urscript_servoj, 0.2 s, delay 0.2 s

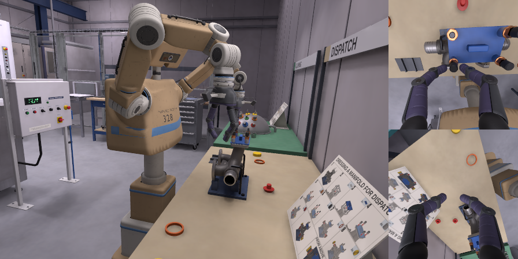R joints 152 29 -138 99 -73 48 -6, 375 -321 352, 0 0 -100, -86 50 0, 26, tips 0 -22 146, 0 21 147. L joints 134 9 -118 96 -67 41 -96, 384 133 292, 0 0 -100, 0 -100 0, 24, tips 0 21 146, 0 -20 146. Torso joints 567. Base. Camera 476 -1018 523, -25 94 -22, 96 26 4
servoj([2.6549, 0.5099, -2.4163, 1.7245, -1.2804, 0.8418, -0.1048]) # right
rq_move(202) # right
set_thumb([0.000, -0.022, 0.146]) # right
set_index([0.000, 0.021, 0.147]) # right
servoj([2.3450, 0.1623, -2.0512, 1.6679, -1.1631, 0.7130, -1.6744]) # left
rq_move(206) # left
set_thumb([0.000, 0.021, 0.146]) # left
set_index([0.000, -0.020, 0.146]) # left
set_torso([0.567])
set_base([0.000, 0.000, 0.0000])

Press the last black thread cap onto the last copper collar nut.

rq_move(201) # right
set_index([0.000, 0.022, 0.146]) # right
servoj([2.3906, 0.1585, -2.0521, 1.6387, -1.1904, 0.7694, -1.7104]) # left
rq_move(199) # left
set_thumb([0.000, 0.023, 0.146]) # left
set_index([0.000, -0.022, 0.147]) # left
